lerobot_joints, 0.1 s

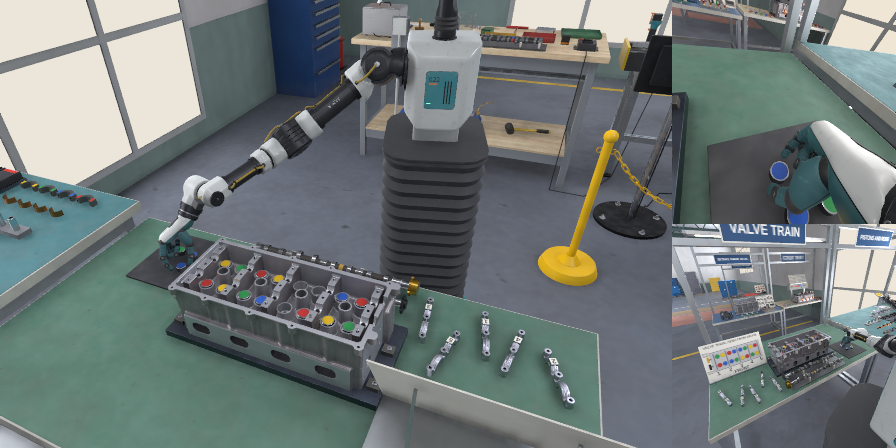R joints 24 49 43 49 -38 27, 455 -708 21, 31 21 -93, 55 -83 0, 24, tips 15 20 124, 16 74 125, 7 43 74, -10 40 66, -21 38 59. Torso joints 365. Base. Camera 1386 -73 853, -81 -15 -57, -17 99 -3
{"j1.pos": 24.4, "j2.pos": 49.0, "j3.pos": 42.8, "j4.pos": 49.3, "j5.pos": -37.5, "j6.pos": 27.3, "grip.pos": 25, "thumb_x.pos": 15.1, "thumb_y.pos": 19.8, "thumb_z.pos": 124.0, "index_x.pos": 15.5, "index_y.pos": 73.9, "index_z.pos": 125.1, "middle_x.pos": 6.6, "middle_y.pos": 43.2, "middle_z.pos": 74.3, "ring_x.pos": -9.8, "ring_y.pos": 40.4, "ring_z.pos": 65.9, "little_x.pos": -21.3, "little_y.pos": 38.5, "little_z.pos": 59.1, "t1.pos": 365.3, "forward.pos": 0.0, "left.pos": 0.0, "turn_left.pos": 0.0}

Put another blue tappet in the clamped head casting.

{"j1.pos": 25.6, "j2.pos": 48.5, "j3.pos": 41.0, "j4.pos": 49.3, "j5.pos": -37.1, "j6.pos": 25.8, "grip.pos": 25, "thumb_x.pos": 15.2, "thumb_y.pos": 19.5, "thumb_z.pos": 124.0, "index_x.pos": 15.6, "index_y.pos": 74.0, "index_z.pos": 125.1, "middle_x.pos": 6.6, "middle_y.pos": 43.2, "middle_z.pos": 74.4, "ring_x.pos": -9.8, "ring_y.pos": 40.0, "ring_z.pos": 65.7, "little_x.pos": -21.1, "little_y.pos": 38.5, "little_z.pos": 59.2, "t1.pos": 365.3, "forward.pos": 0.0, "left.pos": 0.2, "turn_left.pos": 0.0}
